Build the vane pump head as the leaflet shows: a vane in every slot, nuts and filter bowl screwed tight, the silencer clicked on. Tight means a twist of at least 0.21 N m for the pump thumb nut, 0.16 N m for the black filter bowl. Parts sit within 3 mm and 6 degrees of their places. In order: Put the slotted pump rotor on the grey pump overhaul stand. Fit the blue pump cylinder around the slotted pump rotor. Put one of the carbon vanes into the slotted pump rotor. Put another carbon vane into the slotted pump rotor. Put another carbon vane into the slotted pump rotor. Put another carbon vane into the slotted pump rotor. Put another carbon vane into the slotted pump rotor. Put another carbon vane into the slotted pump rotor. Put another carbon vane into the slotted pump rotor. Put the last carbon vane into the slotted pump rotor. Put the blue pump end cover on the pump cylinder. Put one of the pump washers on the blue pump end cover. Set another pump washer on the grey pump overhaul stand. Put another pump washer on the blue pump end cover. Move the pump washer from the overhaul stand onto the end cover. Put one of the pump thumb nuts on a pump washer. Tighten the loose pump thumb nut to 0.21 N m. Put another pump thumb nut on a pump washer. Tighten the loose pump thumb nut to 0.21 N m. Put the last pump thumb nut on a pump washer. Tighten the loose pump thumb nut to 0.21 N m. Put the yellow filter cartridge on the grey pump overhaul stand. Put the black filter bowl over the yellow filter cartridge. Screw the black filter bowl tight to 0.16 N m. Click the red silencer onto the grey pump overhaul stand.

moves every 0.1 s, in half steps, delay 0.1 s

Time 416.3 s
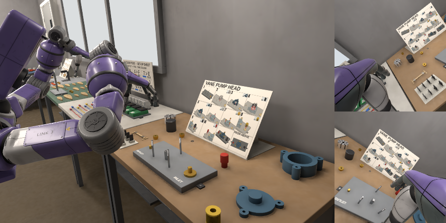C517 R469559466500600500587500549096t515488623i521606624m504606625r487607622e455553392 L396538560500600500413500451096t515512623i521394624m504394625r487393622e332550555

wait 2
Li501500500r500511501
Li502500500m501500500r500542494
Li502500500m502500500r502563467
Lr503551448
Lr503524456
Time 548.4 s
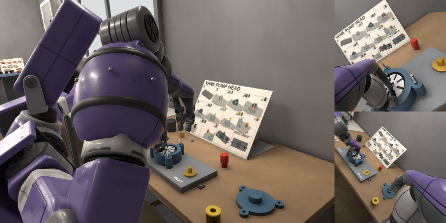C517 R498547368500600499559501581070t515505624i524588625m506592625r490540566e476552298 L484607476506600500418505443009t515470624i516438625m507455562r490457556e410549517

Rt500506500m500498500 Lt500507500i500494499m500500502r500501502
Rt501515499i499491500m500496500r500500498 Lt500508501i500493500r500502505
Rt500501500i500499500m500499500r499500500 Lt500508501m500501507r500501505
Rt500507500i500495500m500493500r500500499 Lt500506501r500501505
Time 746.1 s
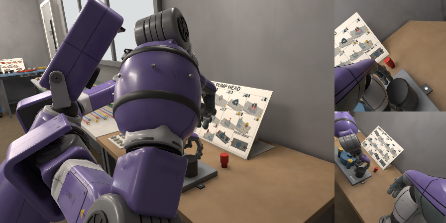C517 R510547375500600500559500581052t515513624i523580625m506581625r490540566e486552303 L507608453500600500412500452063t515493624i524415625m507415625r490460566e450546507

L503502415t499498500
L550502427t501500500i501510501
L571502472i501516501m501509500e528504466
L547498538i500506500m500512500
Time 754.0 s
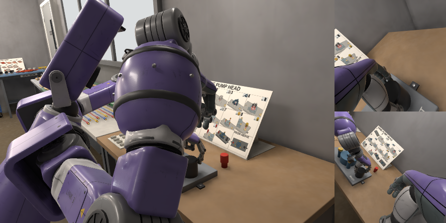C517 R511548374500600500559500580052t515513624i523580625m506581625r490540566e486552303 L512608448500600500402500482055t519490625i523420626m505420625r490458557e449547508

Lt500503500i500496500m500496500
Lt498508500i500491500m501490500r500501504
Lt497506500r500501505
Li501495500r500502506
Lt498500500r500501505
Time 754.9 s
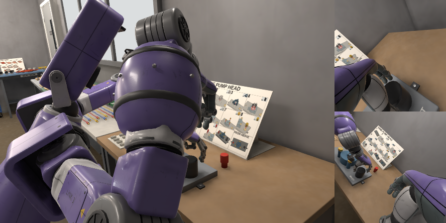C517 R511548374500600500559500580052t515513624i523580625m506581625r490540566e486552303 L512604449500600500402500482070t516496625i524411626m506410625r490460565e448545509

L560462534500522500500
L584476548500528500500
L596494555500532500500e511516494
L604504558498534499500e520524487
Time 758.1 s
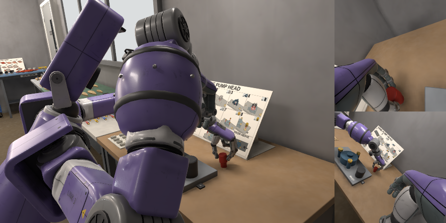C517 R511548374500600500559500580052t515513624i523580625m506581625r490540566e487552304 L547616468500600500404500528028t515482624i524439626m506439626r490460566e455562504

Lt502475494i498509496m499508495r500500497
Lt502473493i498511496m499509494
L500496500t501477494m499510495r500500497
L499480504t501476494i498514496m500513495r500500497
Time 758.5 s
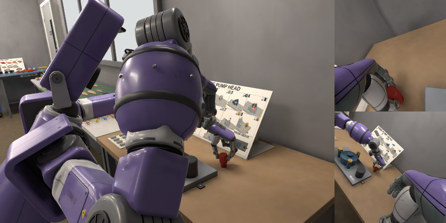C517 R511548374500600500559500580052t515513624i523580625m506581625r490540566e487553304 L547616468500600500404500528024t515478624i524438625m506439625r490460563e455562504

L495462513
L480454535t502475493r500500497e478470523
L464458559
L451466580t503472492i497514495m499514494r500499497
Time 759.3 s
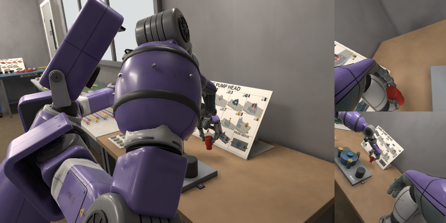C517 R511548374500600500559500580052t515513624i523580625m506581625r490540566e486552303 L532604492500600500404500528023t514478624i525440625m507440625r490459557e436557520

L420492578m498516492r500499499e417498540
L409492561r500499499
L398496546
L391498526
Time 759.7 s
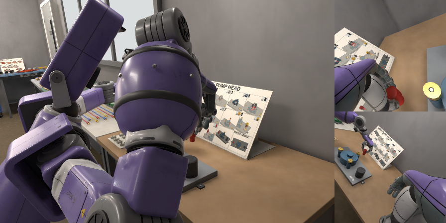C517 R511548374500600500559499580052t515513624i523580625m506581625r490540566e486552303 L515602507501600500404501528023t514478624i523439625m507440625r490457556e416557528

L389500510
L387498498499498502500
L387496492
L389498488499500502500
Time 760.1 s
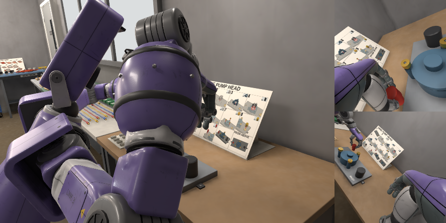C517 R511548374500600500559500580052t515513624i523580625m506581625r490540566e486552303 L491602509501600500404501528023t514478624i523439625m507440625r490457555e392558530

L400504486
L427514488
L454524492
L480518496
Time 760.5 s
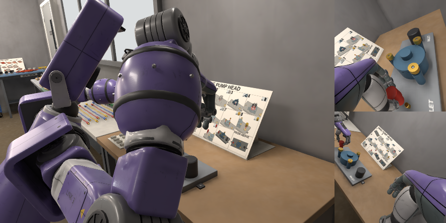C517 R510548374500600500559499580052t515513624i523580625m506581625r490540566e486552303 L473604507501600501404500528023t514478624i523439625m507440625r490457555e376560528

hold
hold
hold
L504500501497500501500
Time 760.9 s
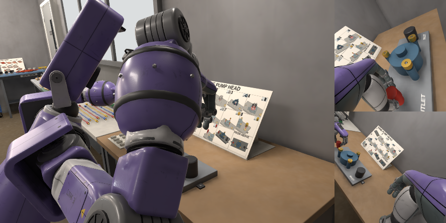C517 R511548374500600500559500580052t515513624i523580625m506581625r490540566e486552303 L471605507500600500404500528023t514478624i523439625m507440625r490457555e376560528

L508500501496500500500
L506502500496500500500
L502506501
L499508502
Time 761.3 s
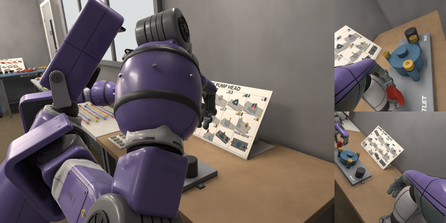C517 R511548374500600500559500580052t515513624i523580625m506581625r490540566e486552303 L472606507500600497404500528023t514478624i523439625m507440625r490457555e377560528

L499508502
L500508500
L500508500
L500506500
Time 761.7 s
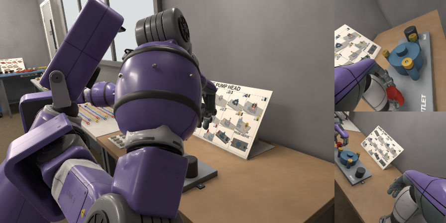C517 R511548374500600500559500580052t515513624i523580625m506581625r490540566e486552303 L472607507500600498404500528023t514478624i523439625m507440625r490457555e377560528

L501506503
L502504501
L501504498
L499504497
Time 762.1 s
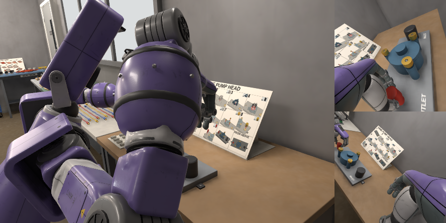C517 R511548374500600500559500580052t515513624i523580625m506581625r490540566e486552303 L472608507500600498404500528023t515478624i523439625m507440625r490457555e377560528

L498506499
L498506499
L498506499
L500504500
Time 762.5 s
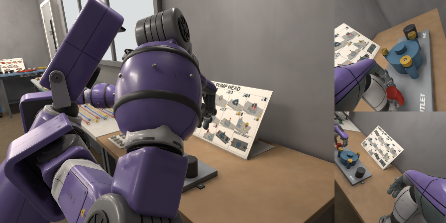C517 R511548374500600500559500580052t515513624i523580625m506581625r490540566e486552303 L472610507500600498404500528023t514478624i523439625m507440625r490457555e376561528

L500504500
L500506500
L498508499t505466488
L498508499
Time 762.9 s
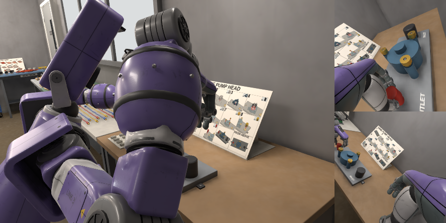C517 R511548374500600500559500580052t515513624i523580625m506581625r490540566e486552303 L472610507500600498404501528023t514478624i523439625m507440625r490457555e376561528

L498508499
L498508499
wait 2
L500506500
L500502500
L500500500
L500498500
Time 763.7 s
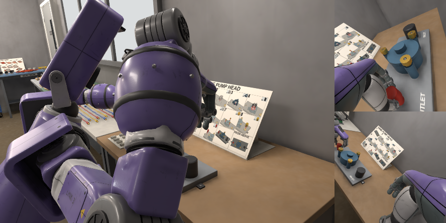C517 R511548374500600500559500580052t515513624i523580625m506581625r490540566e486552303 L472610507499600498404500528023t515478624i523439625m507440625r490457555e377561528

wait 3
Lt503482496i499509497m499509496
Lt500501500i500501500m500501500
Li500499500m500499500
Lt500501500i499498500m500498500
Lt500501500i499498500m500498500
Lt500502500i500498500m500497500
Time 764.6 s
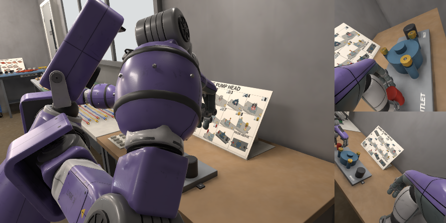C517 R511548374500600500559500580052t515513624i523580625m506581625r490540566e486552303 L472610507500600498404500528029t514481625i523436626m507437626r490457555e377561528

Lt500506499i500490499m500488499r500501504
Lt501507500i501487500m500485500r500501505
Lt501503500m500489500r500501506
Lt500499500r500501506
Lr500501505
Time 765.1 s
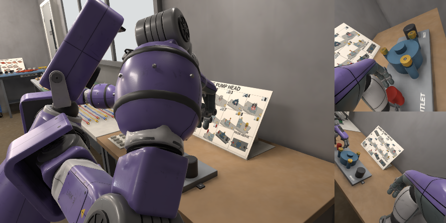C517 R511548374500600500559500580052t515513624i523580625m506581625r490540566e486552303 L472610507500600498404500528048t515486624i524424626m507423625r490459561e377561528

Lt500498500r500501504
L501492498
L501478498
L496462499
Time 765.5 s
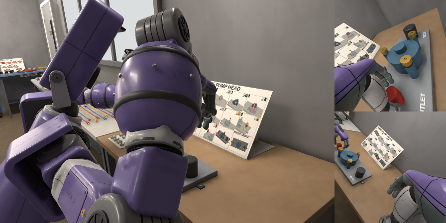C517 R511548374500600500559500580052t515513624i523580625m506581625r490540566e486552303 L472609507500600498404500528046t515484624i524423626m507423625r490460566e377560528

L489450500
L480436503
L467424502
L455422504
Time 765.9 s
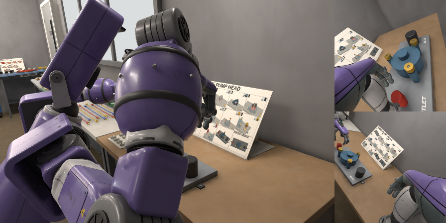C517 R511548374500600500559500580052t515513624i523580625m506581625r490540566e486552303 L469597507500600498404500528046t515484624i524423626m507423625r490460566e373558527

L446426507
L443430508
L452440507
L465458506
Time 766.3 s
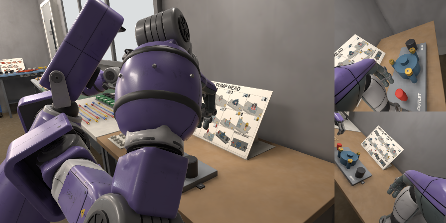C517 R511548374500600500559500580052t515513624i523580625m506581625r490540566e486552303 L458582508500600498404501528046t515484624i524423626m507423625r490460566e366557524

L486482503
L497496501
hold
hold
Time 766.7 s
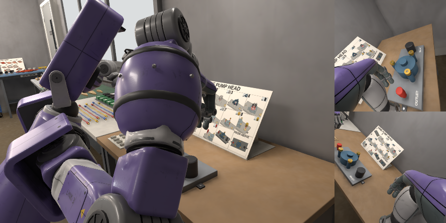C517 R511548374500600500559500580052t515513624i523580625m506581625r490540566e486552303 L455578509500600498404500528046t515484624i524423626m507423625r490460566e365557524

hold
hold
hold
hold
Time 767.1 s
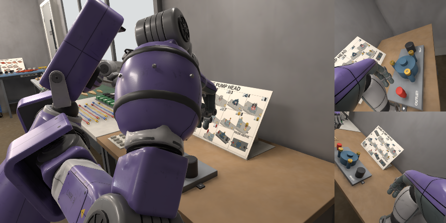C517 R511548374500600500559500580052t515513624i523580625m506581625r490540566e486552303 L455578509500600498404500528046t515484624i524423626m507423625r490460566e365557524

hold
hold
hold
hold
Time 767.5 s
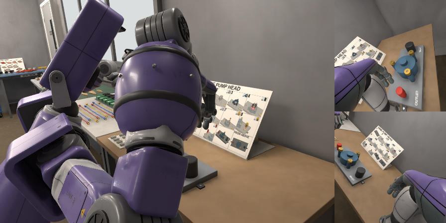C517 R511548374500600500559500580052t515513624i523580625m506581625r490540566e486552303 L455578509500600498404500528046t515484624i524423626m507423625r490460566e365557524

done
